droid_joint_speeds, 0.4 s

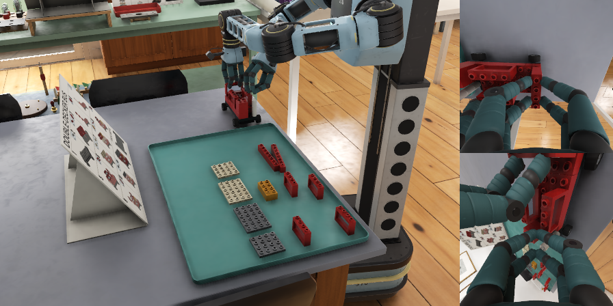R joints 40 46 -71 139 -158 67 66, 390 -14 873, 54 48 -70, -72 -16 -67, 0, tips 19 -4 131, 19 6 130, -19 4 131, -19 -6 131. L joints 78 -8 -87 66 -102 90 -3, 442 -114 858, -2 1 -100, 24 -97 -1, 9, tips 18 12 130, 19 -13 130, -19 -13 130, -19 12 130. Torso joints 652. Base. Camera 574 1417 1510, -6 -85 -52, -100 9 -3

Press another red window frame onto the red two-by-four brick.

[0.00, 0.00, 0.00, 0.00, 0.00, 0.00, 0.00, 1.00, 0.000, 0.000, 0.000, 0.000, 0.000, 0.000, 0.000, 0.000, 0.000, 0.000, 0.000, 0.000, -0.01, 0.01, -0.01, 0.00, -0.01, -0.02, 0.00, 1.00, 0.000, 0.000, 0.000, 0.000, 0.000, 0.000, 0.000, 0.000, 0.000, 0.000, 0.000, 0.000, 0.000, 0.000, 0.000, 0.000]
